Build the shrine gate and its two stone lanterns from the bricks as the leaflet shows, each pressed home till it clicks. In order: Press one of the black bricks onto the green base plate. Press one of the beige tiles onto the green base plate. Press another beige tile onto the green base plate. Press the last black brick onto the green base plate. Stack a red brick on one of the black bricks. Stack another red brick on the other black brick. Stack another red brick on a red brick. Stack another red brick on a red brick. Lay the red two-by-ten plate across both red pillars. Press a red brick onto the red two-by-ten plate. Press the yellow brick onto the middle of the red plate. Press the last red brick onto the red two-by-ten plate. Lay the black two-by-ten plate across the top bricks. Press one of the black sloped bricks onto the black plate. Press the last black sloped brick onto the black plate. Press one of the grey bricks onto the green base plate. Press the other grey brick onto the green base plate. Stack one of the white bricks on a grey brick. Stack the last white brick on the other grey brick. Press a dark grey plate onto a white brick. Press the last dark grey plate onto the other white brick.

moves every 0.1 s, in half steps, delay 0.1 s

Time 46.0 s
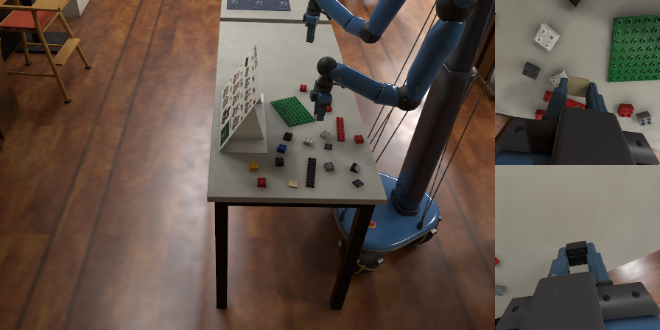C543 R585773778500600501535500594030e643736727 L578783633500600500484500599031e654739605

L444506579500480500500
L443512578502480501500
L444518573502482501500
L448520566502484501500
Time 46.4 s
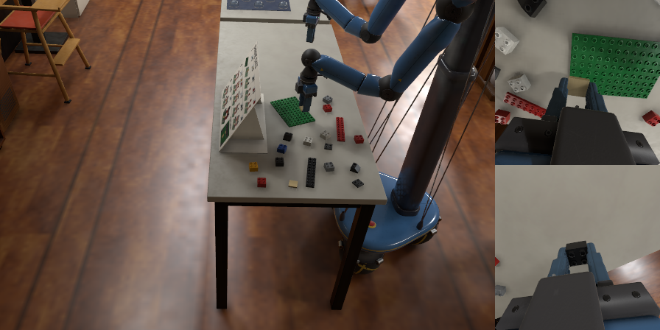C543 R585773778500600501535500594030e643736727 L565786650500600499469501595031e638735614

L454522558502488501500
L463524545
L471524533502498501500
L483524520
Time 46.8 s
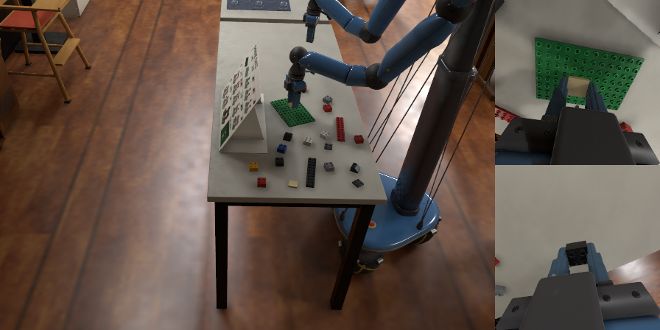C543 R585773778500600500535500594030e643736727 L555792663500600500462500592031e624727624

L494522510
L499514504
hold
hold
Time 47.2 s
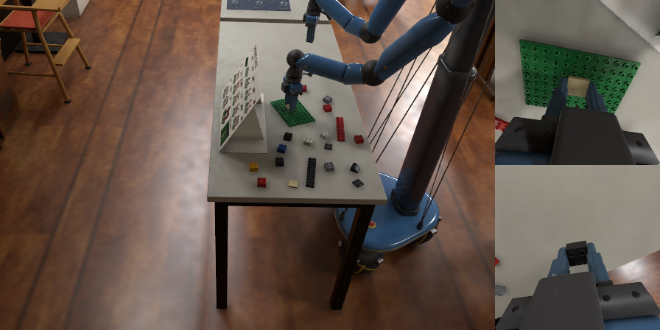C543 R585773778500600500535500594030e643736727 L554795665500600500461500592031e623726625

L498508499
L498516499500502500500
L498516499
L498512499500500500500
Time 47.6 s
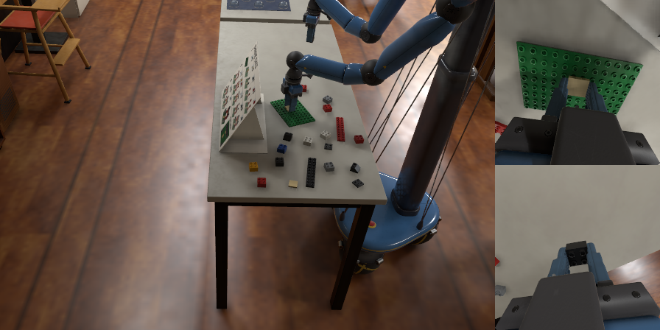C543 R585773778500600500535500594030e643736727 L554797665500600500462500593031e623726625

L500510500
L502508501
L500506500
L500506500
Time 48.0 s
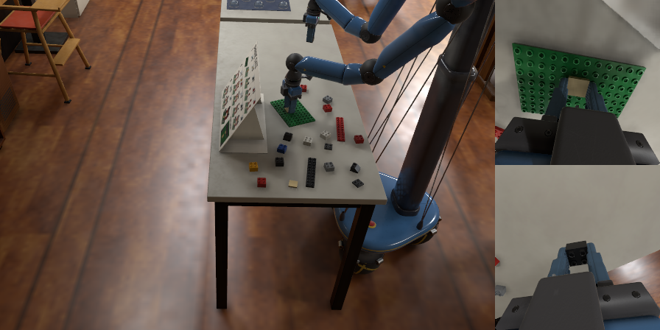C543 R585773778500600500535500594030e643736727 L554799665500600500462500593031e622725626

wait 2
L501508498
hold
L501506498
L501502498
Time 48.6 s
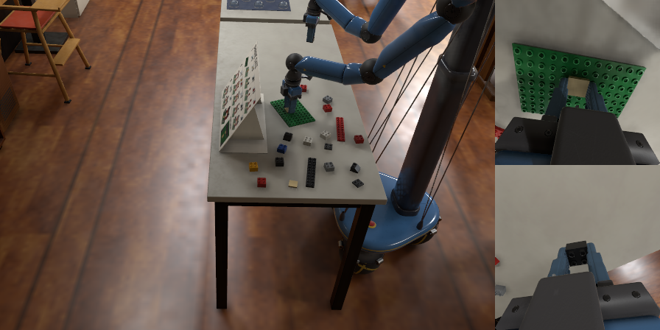C543 R585773778500600500535500594030e643736727 L554799665500600500462500593031e622725626

L501498498
L503496500
L503498500
hold
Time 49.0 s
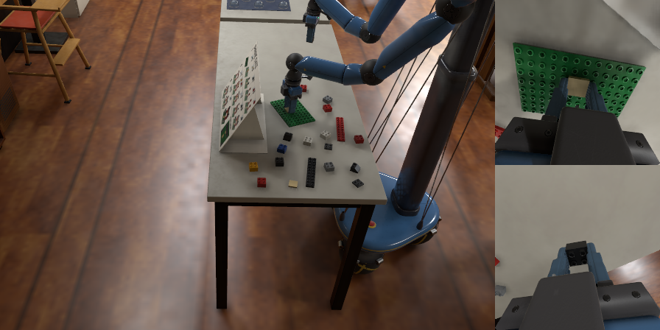C543 R585773778500600500535500594030e643736727 L554799665500600500462500593031e622726626

hold
hold
L500502500
L501504498
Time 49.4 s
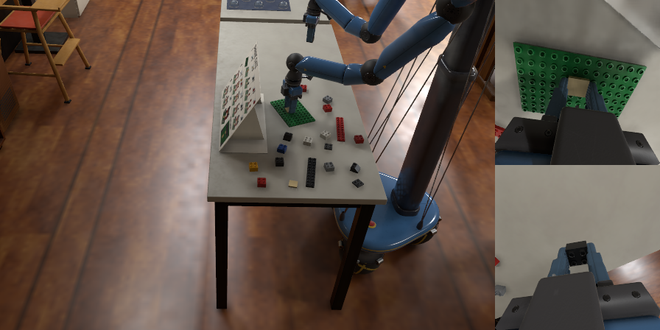C543 R585773778500600500535500594030e643736727 L554799664500600500462500593031e622726626

L501504498
L501506498
L501508498
L501512498
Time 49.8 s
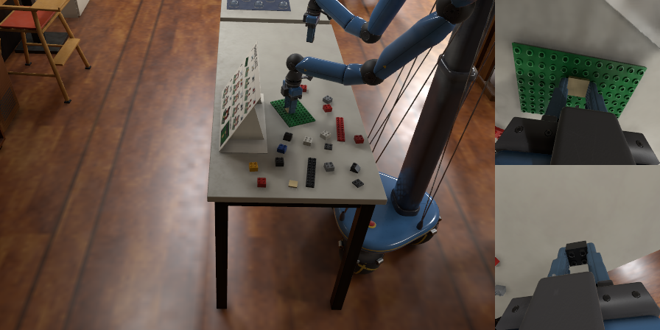C543 R585773778500600500535500594030e643736727 L554799664500600500462500593031e622726626

hold
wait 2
L500504500
L500502500500498500515
L500500500500498500510
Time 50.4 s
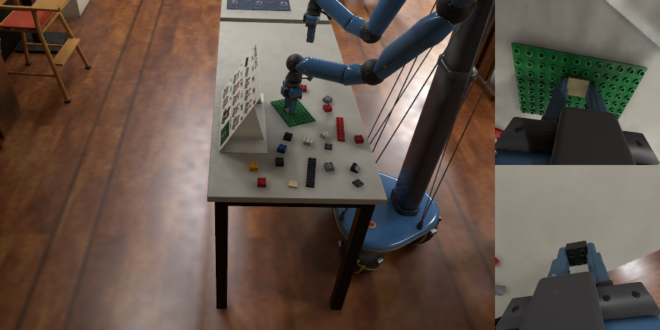C543 R585773778500600500535500594030e643736727 L554800664500600500462500593031e622726626

hold
hold
L501498498
L501490498
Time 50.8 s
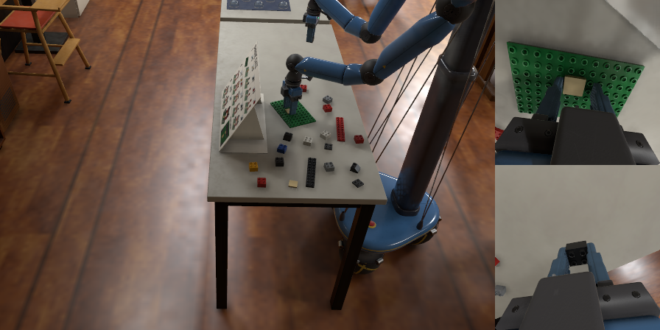C543 R585773778500600500535500594030e643736727 L554800664500600500461500592046e622726626

L500480500
L500484500
hold
hold
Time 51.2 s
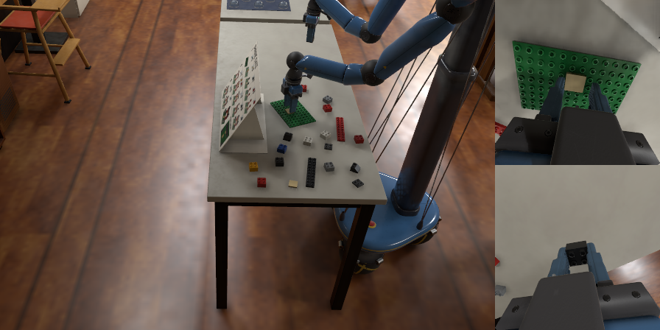C543 R585773778500600500535500594030e643736727 L554797664500600500461500592041e623726625

L499500502500500500467
hold
hold
hold
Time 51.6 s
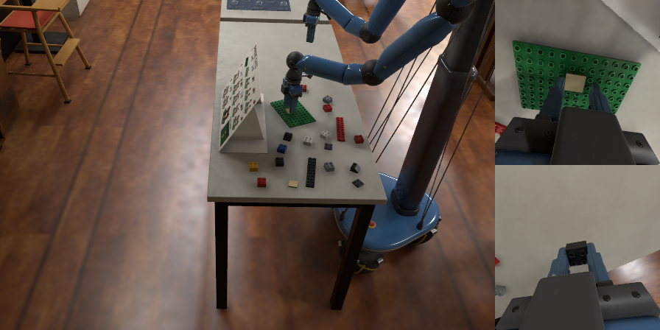C543 R585773778500600500535500594030e643736727 L554797665500600500461500592040e623726625

hold
hold
hold
hold
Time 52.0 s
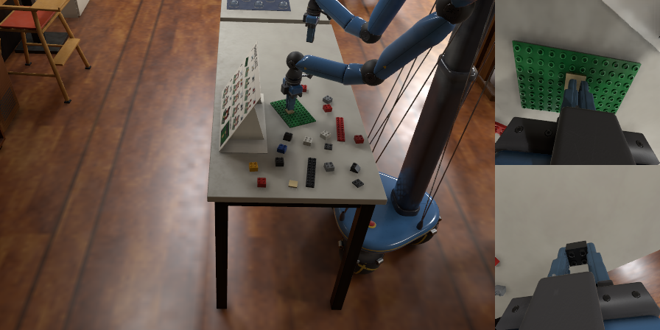C543 R585773778500600500535500594030e643736727 L554797664500600500461500592005e623726625

hold
L500504500
L500510500
L500512500
L500514500
L500512500
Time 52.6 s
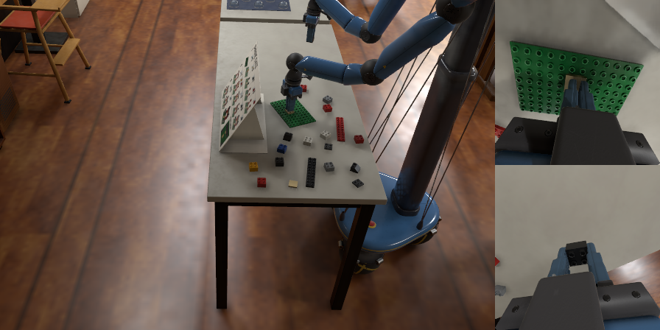C543 R585773778500600500535500594030e643736727 L554799664500600500461500592005e622726626

L500516500
hold
hold
hold
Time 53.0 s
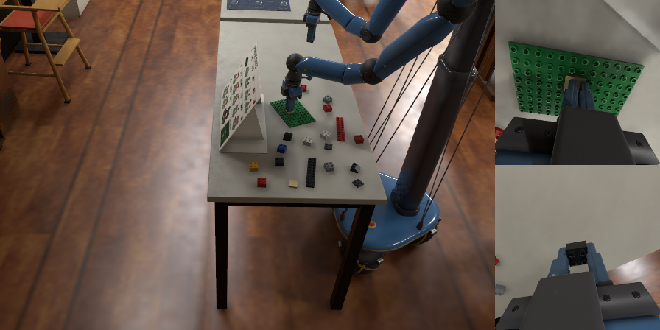C543 R586773778500600500535500594030e643736727 L554799665499600500461500592006e622725626

L501500498
L501482496500502500500
L499456486500508500500
L500440473500514500540
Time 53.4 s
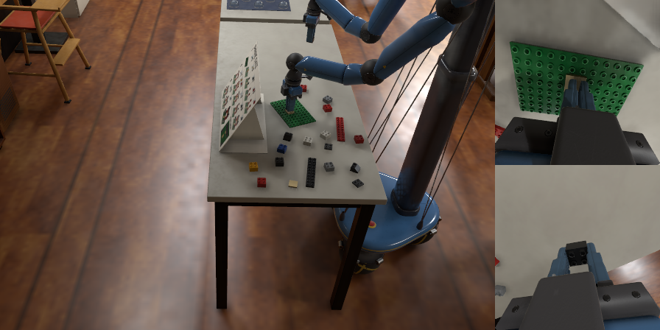C543 R585773778500600500535500594030e643736727 L554798664500600500462500592005e623726625

L502442449500520500540
L502452425500524500540
L498466414500524500540
L495480408498522499540
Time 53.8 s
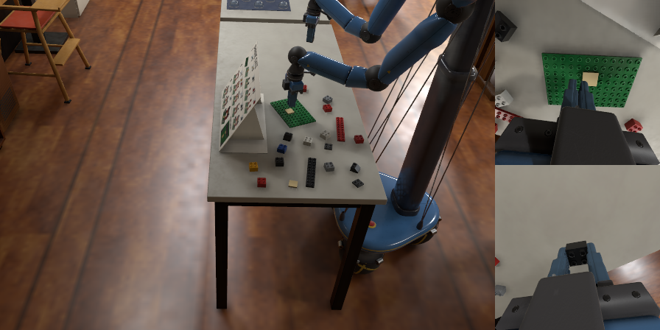C543 R585773778500600500535500594030e643736728 L554785651499600500478499598011e628730617

L496488404498518499534
L496490401498516499500
L496494401498516499500
L496498404500514500500
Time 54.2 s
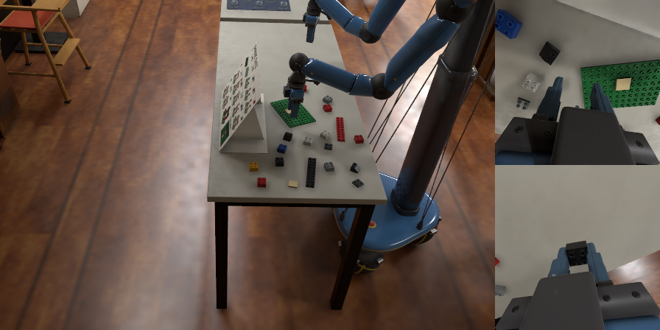C543 R585773778500600500535500594030e643736727 L553782630500600500492500600052e630733609

L496502404500512500500
L495502405498512499500
L497504407497512500500
L498504408499512502500
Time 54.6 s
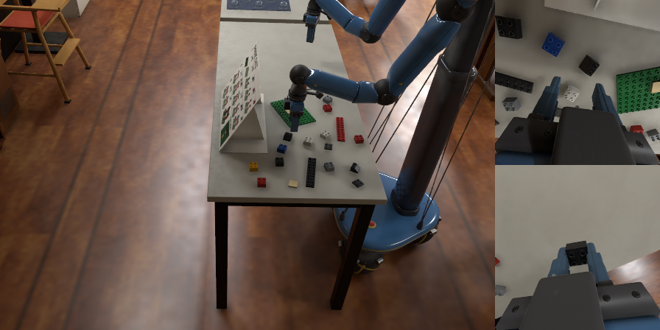C543 R585773778500600500535500594030e643736727 L552782611500600501501499600052e631733604

L498508405500512500500
L496514404498512499500
L497516407497512500500
L497518407499512502500
